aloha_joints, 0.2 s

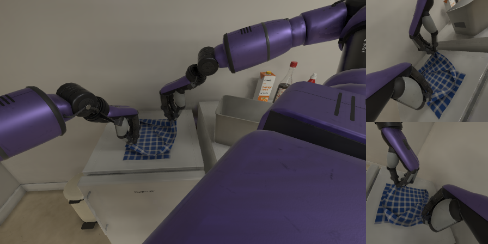R joints 7 115 -12 125 86 -34 32, 626 -585 131, 0 0 -100, 98 17 0, 0, tips 27 77 214, 36 99 219, 7 97 217, -22 95 213, -49 99 191. L joints 93 -8 -90 73 -102 52 -163, 692 -356 75, 1 -3 -100, -38 92 -3, 0, tips 27 -80 213, 37 -94 218, 8 -95 217, -22 -93 213, -49 -97 191. Torso joints 402. Head -49 34. Camera 118 -67 605, 53 -62 -57, -75 -66 1
[1.626, -0.133, -1.570, 1.279, -1.787, 0.908, -2.841, 0.00, 0.027, -0.080, 0.213, 0.037, -0.094, 0.218, 0.008, -0.095, 0.217, -0.022, -0.093, 0.213, -0.049, -0.097, 0.191, 0.114, 2.009, -0.212, 2.174, 1.505, -0.594, 0.550, 0.00, 0.027, 0.077, 0.214, 0.036, 0.099, 0.219, 0.007, 0.097, 0.217, -0.022, 0.095, 0.213, -0.049, 0.099, 0.191, 0.402, -0.854, 0.601]

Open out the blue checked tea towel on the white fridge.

[1.631, -0.136, -1.566, 1.272, -1.779, 0.914, -2.847, 0.00, 0.030, -0.097, 0.206, 0.036, -0.082, 0.213, 0.008, -0.091, 0.215, -0.022, -0.093, 0.213, -0.049, -0.097, 0.191, 0.115, 2.009, -0.214, 2.174, 1.504, -0.594, 0.551, 0.00, 0.030, 0.098, 0.206, 0.035, 0.084, 0.214, 0.007, 0.092, 0.216, -0.022, 0.095, 0.213, -0.049, 0.099, 0.191, 0.402, -0.854, 0.601]
